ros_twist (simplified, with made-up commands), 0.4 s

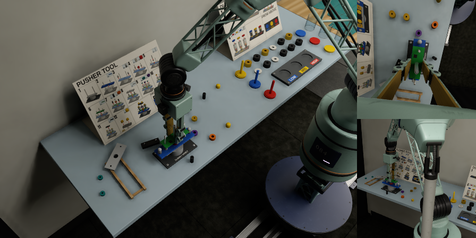R 653 -420 116, -1 1 -100, 0 100 1, 41. Base. Camera 1187 209 1197, -42 -48 -77, -75 66 0

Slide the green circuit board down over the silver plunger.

twist: {linear: {x: 0.000, y: 0.000, z: -0.034}, angular: {x: 0.00, y: 0.00, z: 0.00}}
gripper: {position: 0.032}
cmd_vel: {linear: {x: 0.000, y: 0.000}, angular: {z: 0.000}}
